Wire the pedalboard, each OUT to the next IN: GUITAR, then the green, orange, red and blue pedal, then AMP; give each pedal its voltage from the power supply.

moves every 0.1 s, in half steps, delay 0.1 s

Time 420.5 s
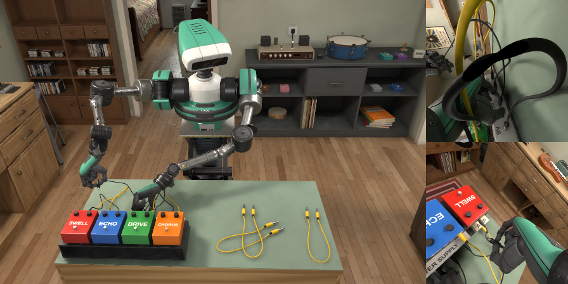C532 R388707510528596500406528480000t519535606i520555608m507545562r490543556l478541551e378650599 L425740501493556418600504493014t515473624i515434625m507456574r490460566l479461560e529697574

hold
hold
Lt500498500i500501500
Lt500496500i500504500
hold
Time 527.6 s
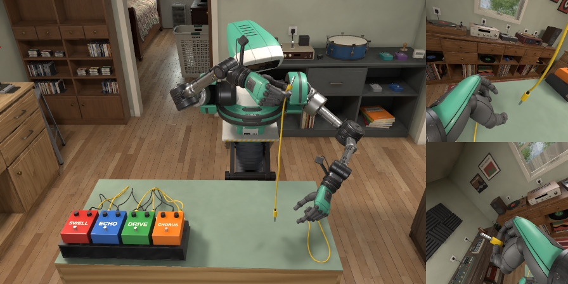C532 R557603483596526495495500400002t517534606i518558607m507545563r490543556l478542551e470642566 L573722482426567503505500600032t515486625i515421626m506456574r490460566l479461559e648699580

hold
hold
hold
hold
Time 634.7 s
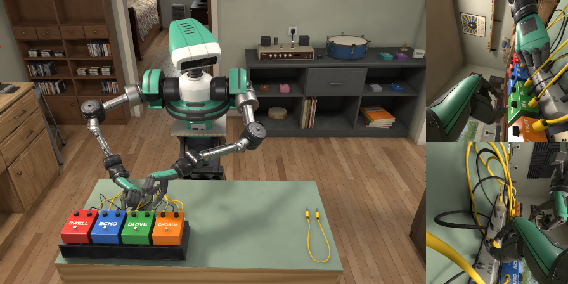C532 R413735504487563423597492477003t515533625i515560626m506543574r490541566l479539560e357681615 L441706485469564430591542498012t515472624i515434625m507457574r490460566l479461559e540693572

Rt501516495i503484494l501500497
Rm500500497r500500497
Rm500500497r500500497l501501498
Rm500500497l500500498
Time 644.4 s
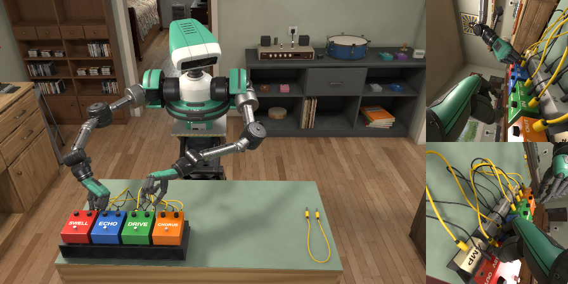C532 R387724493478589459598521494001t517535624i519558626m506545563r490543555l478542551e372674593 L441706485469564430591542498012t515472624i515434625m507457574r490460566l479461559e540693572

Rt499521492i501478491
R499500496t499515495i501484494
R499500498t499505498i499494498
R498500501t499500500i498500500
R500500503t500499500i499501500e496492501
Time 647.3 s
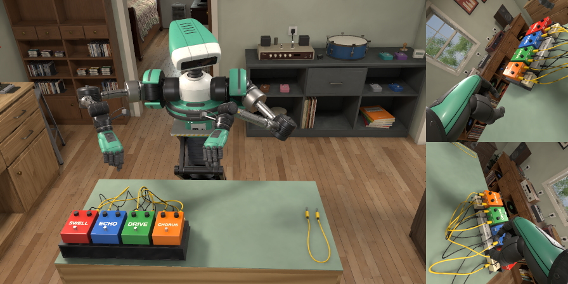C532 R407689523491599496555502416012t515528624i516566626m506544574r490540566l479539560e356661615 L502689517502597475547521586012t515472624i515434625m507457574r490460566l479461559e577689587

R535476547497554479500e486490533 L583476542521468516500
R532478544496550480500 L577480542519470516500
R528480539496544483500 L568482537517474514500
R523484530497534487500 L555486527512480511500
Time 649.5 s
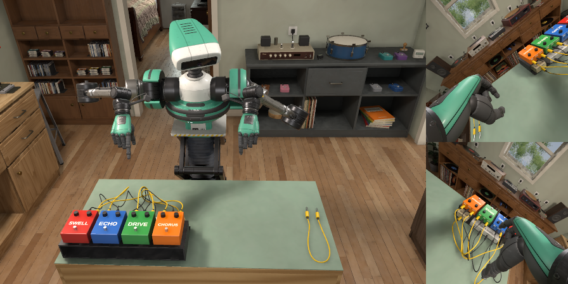C532 R418683536509599491504491400072t515488623i515606623m506544574r490540566l479539560e353659623 L525682530490599493514509599012t515472624i515434625m507457574r490460566l479461559e590686599

B502514514
B503526525
B504537536
B505547547
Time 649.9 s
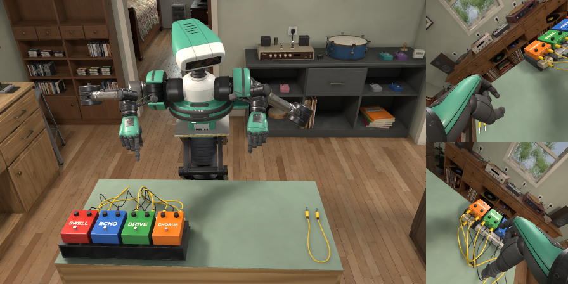C532 R430683531510599492509491401072t515488623i515606624m506544574r490540566l479539560e360659617 L538682532491599492509509599012t515472624i515434625m507457574r490460566l479461559e598686602

B506555554
B506559559
B505562562
B505563563
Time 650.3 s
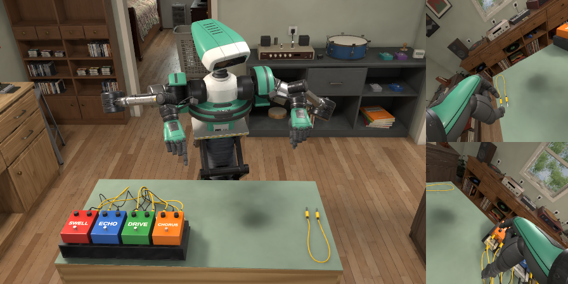C532 R476683522511599494525491404072t515488623i515606624m506544574r490540566l479539560e390659596 L582683540492599491493508599012t515472624i515434625m507457574r490460566l479461559e626686618

B506561560
B506556556
B505549549
B504541541
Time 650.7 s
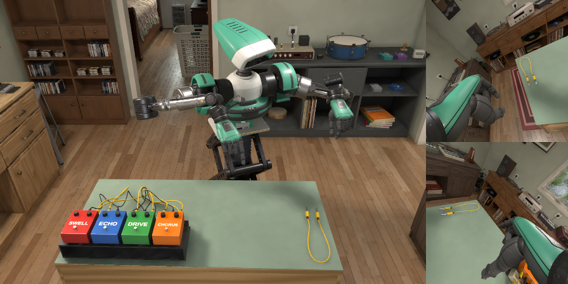C532 R524683521511599496541491409072t515488623i515606624m506544574r490540566l479539560e427659578 L626683557493599490476508597012t515472624i515434625m507457574r490460566l479461559e656686642

B504530530
B503518518
hold
hold
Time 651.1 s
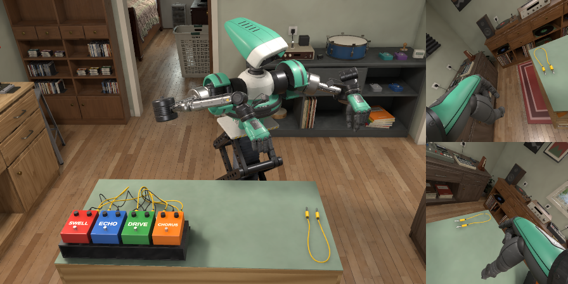C532 R546682524511599496548491413072t515488623i515606624m506544574r490540566l479539560e447659572 L644683567494599489468509594012t515472624i515434625m507457574r490460566l479461559e670686657

hold
hold
hold
hold
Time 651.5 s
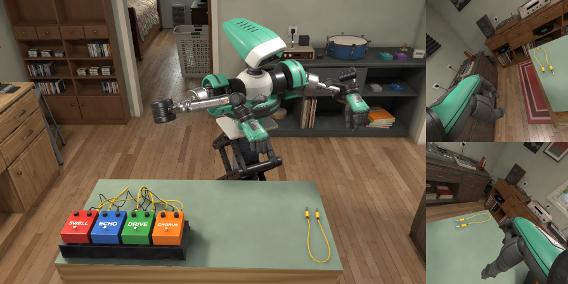C532 R544683523512599496548491413072t515488623i515606624m506544574r490540566l479539560e448659572 L643682567495599489468509595012t515472624i515434625m507457574r490460566l479461559e670686657

hold
hold
hold
hold
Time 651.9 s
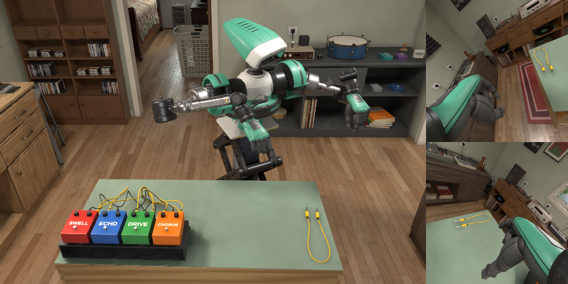C532 R544683523512599496548491413072t515488623i515606624m506544574r490540566l479539560e448659572 L642682566495599489469509595012t515472624i515434625m507457574r490460566l479461559e670686657

R515510496500492500500t500503501i500499500
R529524488501480502500t500508502i500497501
R544538481503470503500t500516503i500488503m500500498r500500499l500500499
R555550475504462502500t500507501i500491502m500500501r499500500l501500500
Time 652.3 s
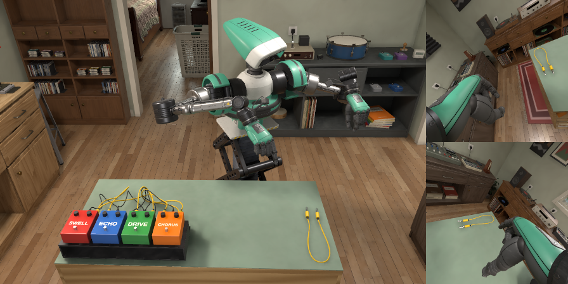C532 R550687521511599499559493420061t515496625i515601625m506544574r490540566l479539559e451660569 L642682567495599489469509595012t515472624i515434625m507457574r490460566l479461559e670686657

R566558470504456502500t500507499i500489499m500500501l501500500
R572560468503452503500t500506495i500491494m500500501r500500501
R575562468503450503500t500509491i500491490
R575564468501450502500t501512484i501490484
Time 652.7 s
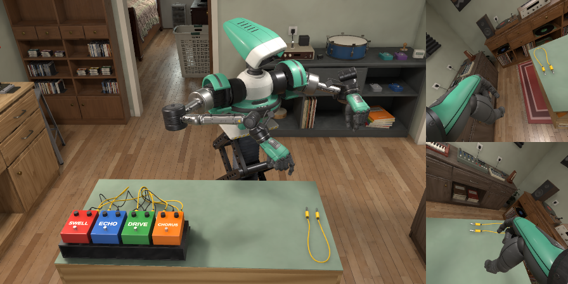C532 R562698516508600505580496440045t515505622i515587622m506544575r490540566l479539559e460662562 L642682567495599489469509595012t515472624i515434625m507457574r490460566l479461559e670686657

R576574469501452502500t501510486i501489487e585526462
R576586472500454503500t501511491i501490493
R571598476500462503500t501510497i501490499
R563606478498470501500t500505499i500495500
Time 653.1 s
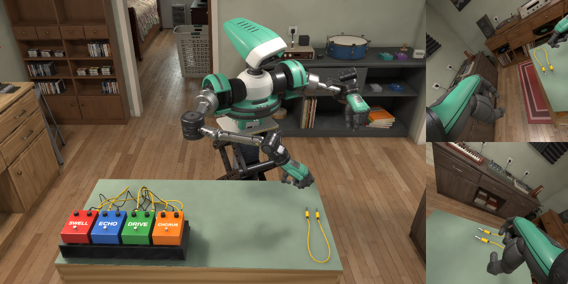C532 R578715510503600509596499471024t517519607i517573608m506544574r490540566l479539560e478668554 L642682567495599489469509595012t515472624i515434625m507457574r490460566l479461559e670686657

R548602483498480501500i500495500
R534590487500490500500
R519570492499496498500t500501500e534528503
R510550497t501503500i500499500
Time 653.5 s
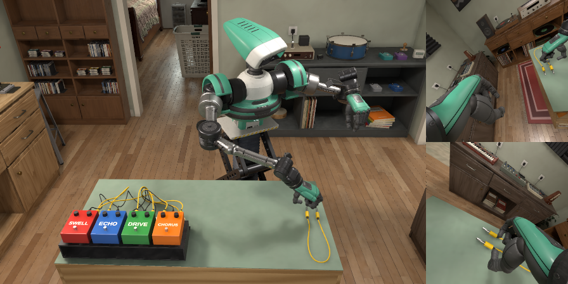C532 R588735506501600510599500484017t516523606i517567608m506544574r490540566l479539560e495679552 L643683566495599489469509595012t515472624i515434625m507457574r490460566l479461559e670686657

R504524499t501504500
R501508502t500502499i500497499m500500499r500500499l500500499
Rt500501500i500500499m499500500r500501500l499500500
Rt500501500i500501500m500500501r500501500
R499502498m500500501r500500501l500500501
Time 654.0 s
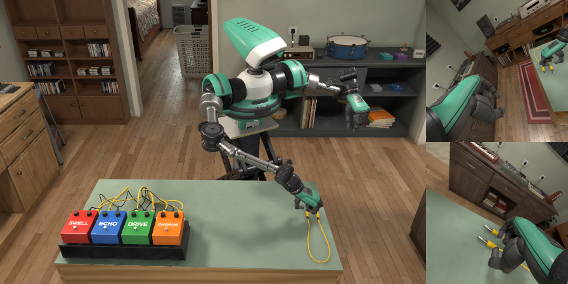C532 R589740506502600509599500484013t517527606i517566607m506543574r490541566l478539559e497681552 L643682567495599489469509595012t515472624i515434625m507457574r490460566l479461559e670686657

R499520496
R499538496l501500500
R499544496
R500536497
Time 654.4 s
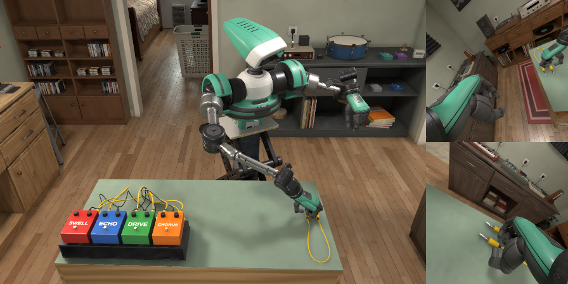C532 R588746505502600509599500484013t517528606i517567608m506543575r490540567l479539560e499685553 L643683567495599489469509595012t515472624i515434625m507457574r490460566l479461559e670686657

R500522500
R498510501
hold
Rt500503500i500497500
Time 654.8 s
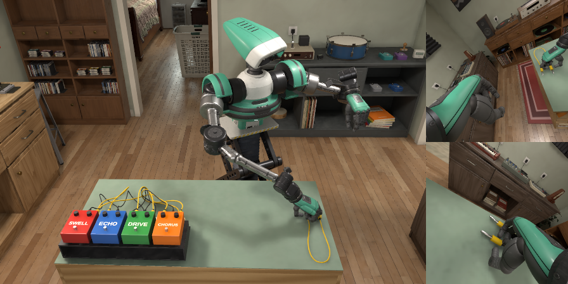C532 R588749505502600509599499484013t517528606i517567608m506543575r490540567l479539560e499686553 L642682567495599489469509595012t515472624i515434625m507457574r490460566l479461559e670686657

R500502500501500502500t500505500i500495500
hold
Ri500495500
Ri500495500
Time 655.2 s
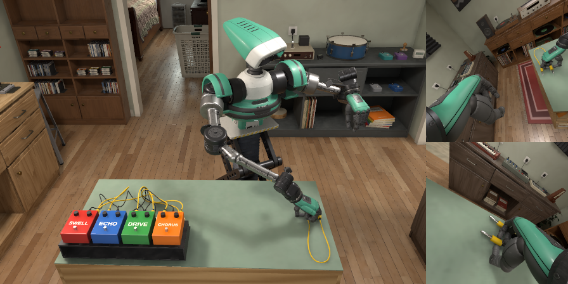C532 R588749505501600509599500484006t517532606i518562607m506543575r490540567l479539560e500686553 L643682567495599489469509595012t515472624i515434625m507457574r490460566l479461559e670686657

Rt500501500
Rt500502500i500495500
Rt501500500i500499500m500500499r500500499
R498502501t501503498i501497498m500500498r500500498l500500498
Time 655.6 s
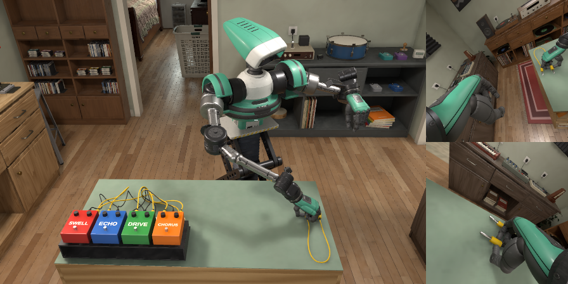C532 R588749505501600509599500484003t517533606i518559608m506543574r490540566l479539560e500686553 L643682567495599489469509595012t515472624i515434625m507457574r490460566l479461559e670686657

Rt501506497i501494497m500500497r500500497l500500497
Ri501494497m500500497r500500497l501500497
R500496500t500507497i501493497m500500497r500500497l501501497
R500482500m500500497r500500497
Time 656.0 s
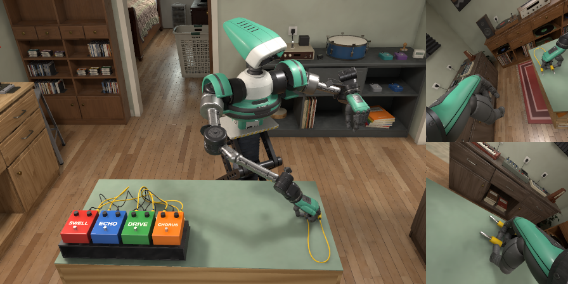C532 R588749505501600509599500484002t518534605i518558607m506544571r490540563l479539557e500686553 L643682567495599489469509595012t515472624i515434625m507457574r490460566l479461559e670686657

R500460500500502500500m500500497r500500497l500500498
R500434500507506499500i501493497m500500497r500500497l500500498
R500414500516512497500e491462492
R503400500528524492500m500500497r500501497l500501498e491458492
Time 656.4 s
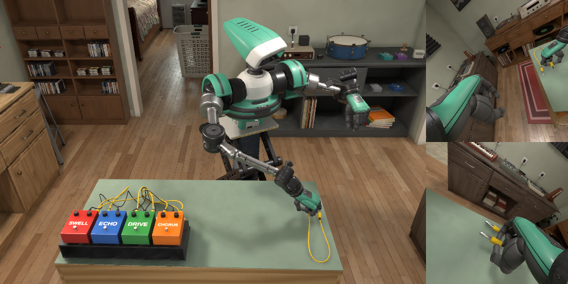C532 R588739505502599513598500481001t517534606i518558607m506544567r490540560l479540554e498683553 L643682567495599489469509595012t515472624i515434625m507457574r490460566l479461559e670686657

R504394502538532489500e490464495
R503392500542536485500m500500497l500501498e487470498
R500392500543536482500m500501498r499501499e479472500
R496388501540536479500
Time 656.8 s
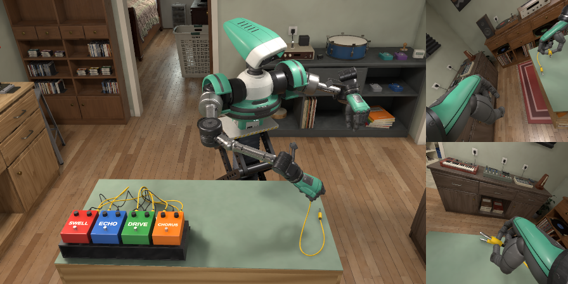C532 R590714506520590539590500455002t517534606i518558607m506544564r490541557l479541551e495674551 L643682567495599489469509595012t515472624i515434625m507457574r490460566l479461559e670686657

R493384498537536476500
R493384498538536473500m500501499r500501499l500501500
R494384500535536473500
R496382501532534473500e457476508
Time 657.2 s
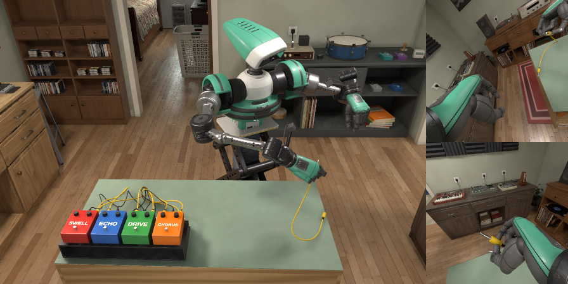C532 R590691506544574552576500436002t517534606i518558607m506545563r490542556l478542551e488671552 L643682567495599489469509595012t515472624i515434625m507457574r490460566l479461559e670686657

R496378501529532470500e460474508
R496380501527530470500e464478510
R496380501522530471500e467478510
R496382501521530469500e469476510
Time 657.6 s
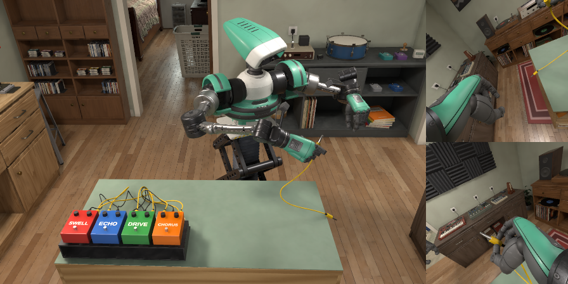C532 R590661506572548550557500418002t517534606i518558607m506545562r490542556l478542551e478664554 L643682567495599489469509595012t515472624i515434625m507457574r490460566l479461559e670685657

R495386504518528469500e466474513
R497390505514524473500
R501406504510516481500 L497502497t500502500i500499500
R503420503504508489500 L489510483498500507500
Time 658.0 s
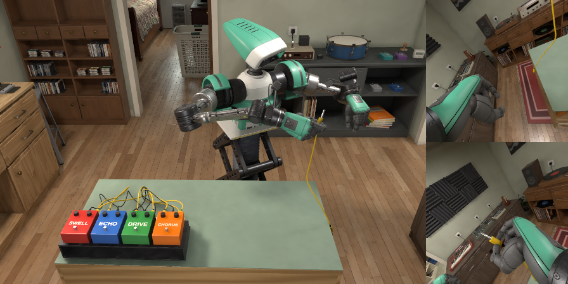C532 R590638507587528540542500409002t517534606i518558607m506545562r490542556l478542551e474658556 L642682566495599489469509595012t515472624i515433625m507457574r490460566l479461559e670686656

R501442502502504496500 L477526467497498515500t500503500i500498500
R500456500 L466542448495498522500
R500464500 L454552434494498526500t500504500i500496500
R502466499 L445560423493498532500
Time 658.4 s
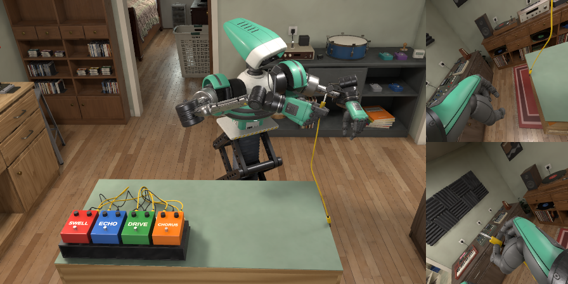C532 R590628507588526539540500408002t517534606i518558607m506545562r490542556l478542551e476655556 L636689558483598487467507594016t515475624i515432625m507457574r490460566l479461559e668690652

R502464499 L440564417490496535500t500503500
R500462500 L439566413489496536500t500503500i499497500
R500462503e507478505 L441566411489496536500t500503500i499497500
R500462503 L442566410489496536500t500504500i500496500
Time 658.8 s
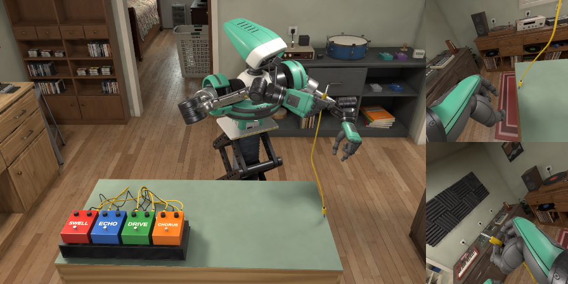C532 R590620507588526539540500408002t517534606i518558607m506545562r490542556l478542551e479651556 L621704537456588480463503593023t515479624i515427625m507457574r490460566l479461559e658703641

R500456503 L439568413489496536500
R501450502 L444570422489496533500t500504500i500496500
R500438500 L450562432491496529500
R498442501 L460548447491496523500t500503500i500497500
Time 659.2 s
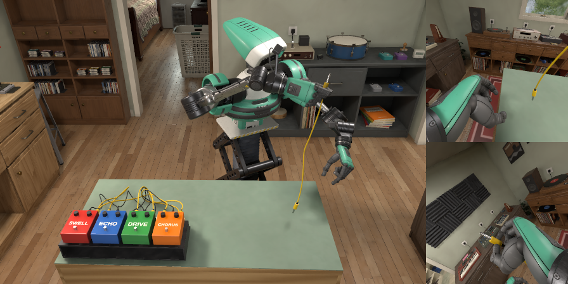C532 R590609507588526539540500408002t517534606i518558607m506545562r490542556l478542551e483645556 L609717520437573474461500592029t514484624i515422625m507457574r490460566l479461559e647712634

R497454503 L472532461493498516500
R497474503 L485516479495498510500
R498490501 L495504494497498503500
R500498500t502506498r500501500
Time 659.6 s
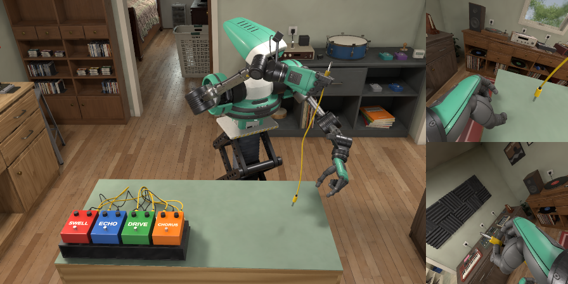C532 R590603507588526539540500408002t517534606i518558607m506545562r490542556l478542551e486642557 L605722514432567470460500592031t514485624i515421625m507457574r490460566l479461559e642715632

hold
hold
hold
hold
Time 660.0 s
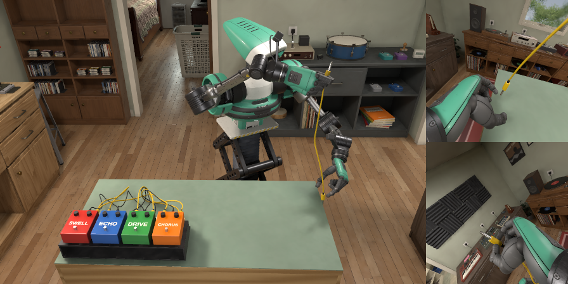C532 R590603507588526539540500408003t518534606i518558607m506545562r490543556l478542551e486642557 L605722515432567470460500592031t514485624i515421625m507457574r490460566l479461559e642715632

hold
hold
hold
hold
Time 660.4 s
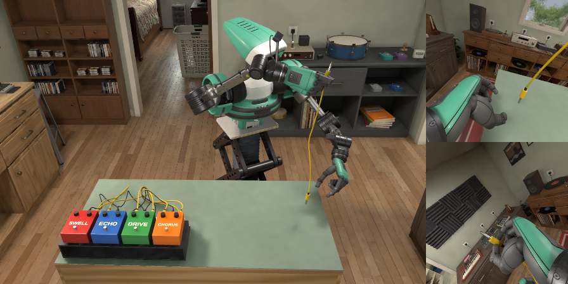C532 R590603507588526539540500408003t518534606i518558607m506545562r490543556l478542551e486642557 L605722515432567470460500592031t514485624i515421625m507457574r490460566l479461559e642715632

hold
hold
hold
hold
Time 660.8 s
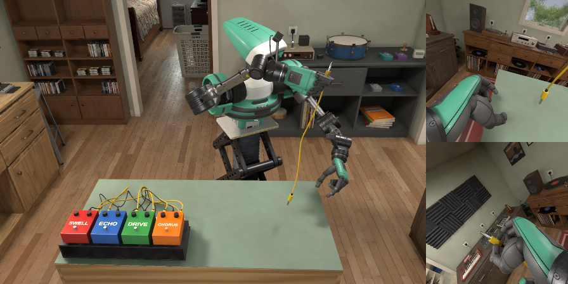C532 R590603507588526539540500408003t518534606i518558607m506545562r490543556l478542551e486642557 L605722515432567470460500592031t514485624i515421625m507457574r490460566l479461559e642715632

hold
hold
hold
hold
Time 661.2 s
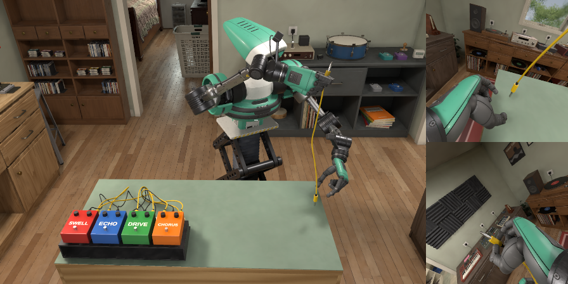C532 R590603507588526539540500408003t518534606i518558607m506545562r490543556l478542551e486642557 L605722515432567470460500592031t514485624i515421625m507457574r490460566l479461559e642715632

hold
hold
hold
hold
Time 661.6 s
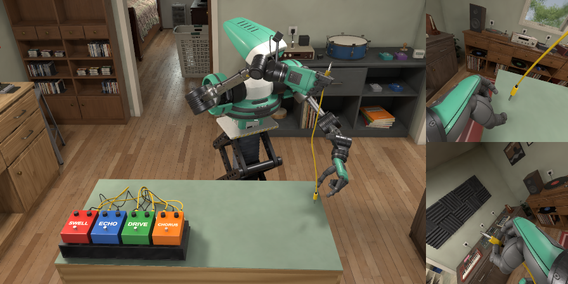C532 R590603507588526539540500408003t518534606i518558607m506545562r490543556l478542551e486642557 L605722515432567470460500592031t514485624i515421625m507457574r490460566l479461559e642715632

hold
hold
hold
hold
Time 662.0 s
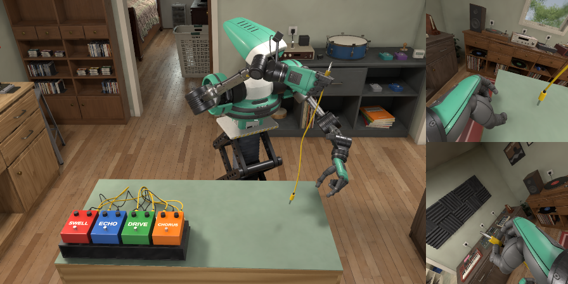C532 R590603507588526539540500408003t518534606i518558607m506545562r490543556l478542551e486642557 L605722515432567470460500592031t514485624i515421625m507457574r490460566l479461559e642715632

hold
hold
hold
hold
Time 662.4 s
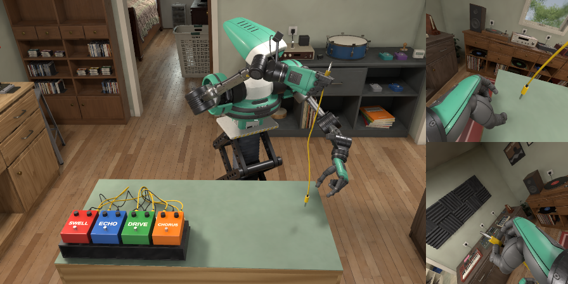C532 R590603507588526539540500408003t518534606i518558607m506545562r490543556l478542551e486642557 L605722515432567470460500592031t514485624i515421625m507457574r490460566l479461559e642715632

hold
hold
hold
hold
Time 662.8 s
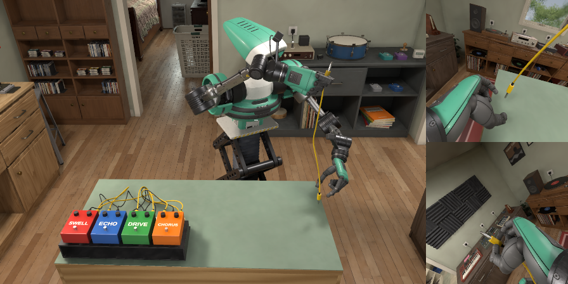C532 R590603507588526539540500408003t518534606i518558607m506545562r490543556l478542551e486642557 L605722515432567470460500592031t514485624i515421625m507457574r490460566l479461559e642715632

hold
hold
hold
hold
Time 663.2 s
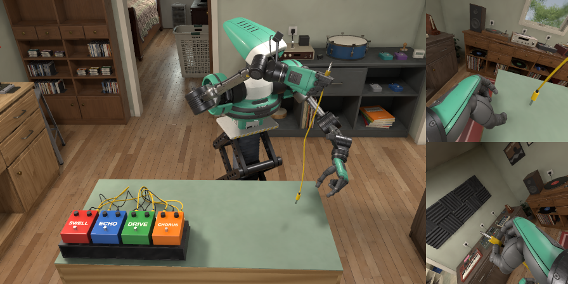C532 R590603507588526539540500408003t518534606i518558607m506545562r490543556l478542551e486642557 L605722515432567470460500592031t514485624i515421625m507457574r490460566l479461559e642715632

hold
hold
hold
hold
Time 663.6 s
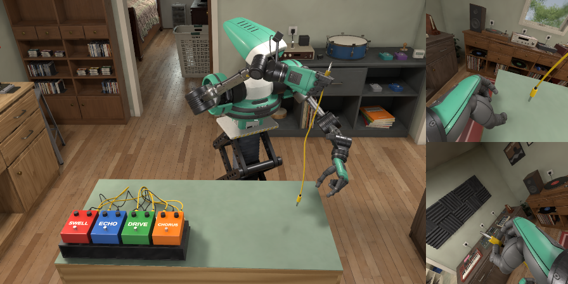C532 R590603507588526539540500408003t518534606i518558607m506545562r490543556l478542551e486642557 L605722515432567470460500592031t514485624i515421625m507457574r490460566l479461559e642715632

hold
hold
Rt500507497
hold
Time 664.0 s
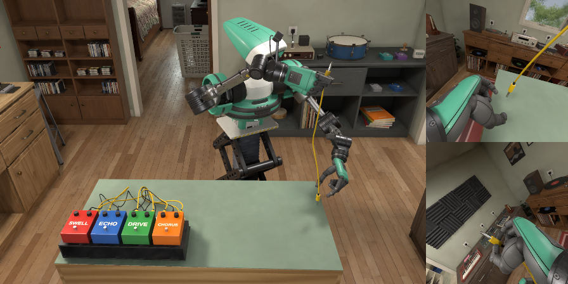C532 R590603507588526539540500408003t518534606i518558607m506545562r490543556l478542551e486642557 L605722515432567470460500592031t514485624i515421625m507457574r490460566l479461559e642715632

hold
hold
hold
hold
